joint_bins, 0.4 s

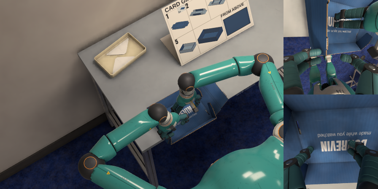R joints 103 50 -71 103 86 -89 -13, 489 -73 19, 1 1 -100, 2 100 1, 90, tips 0 -54 145, 12 53 146, -12 53 147. L joints 111 61 -72 123 -82 70 -4, 406 29 97, 0 -33 -94, -2 -94 33, 43, tips 0 31 129, 12 -29 131, -12 -30 130. Torso joints 381. Base. Camera -219 395 1676, 46 -18 -87, -52 -85 -10

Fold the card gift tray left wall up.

128 128 128 128 128 128 128 185 128 128 128 128 129 128 128 128 128 130 130 131 128 132 131 127 85 128 128 128 128 128 128 128 128 128 128 128 128 128
